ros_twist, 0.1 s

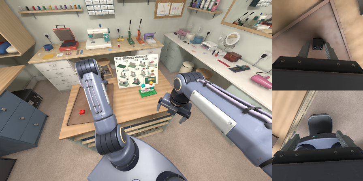R 307 29 262, 0 0 -100, 0 -100 0, 110. L 352 643 34, 0 -1 -100, 15 -99 1, 45. Base. Camera 36 47 691, 54 37 -75, 57 -82 0

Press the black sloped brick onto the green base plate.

right_twist: {linear: {x: 0.000, y: 0.000, z: 0.000}, angular: {x: 0.00, y: 0.00, z: 0.00}}
right_gripper: {position: 0.110}
left_twist: {linear: {x: -0.001, y: 0.000, z: -0.015}, angular: {x: 0.00, y: 0.00, z: 0.00}}
left_gripper: {position: 0.045}
cmd_vel: {linear: {x: 0.000, y: 0.000}, angular: {z: 0.00}}
